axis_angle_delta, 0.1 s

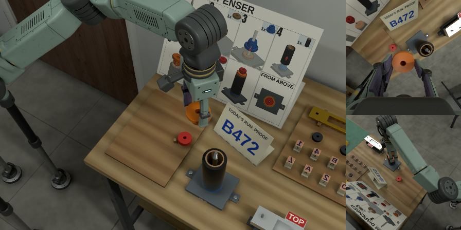R 797 -34 250, -1 0 -100, 50 -87 0, 54. Camera 871 -544 1005, -14 54 -83, 98 19 -4

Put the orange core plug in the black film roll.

position: 2.0 -2.6 0.3; rotation: 0.14 -0.99 -0.02 0.4; gripper: 4.7
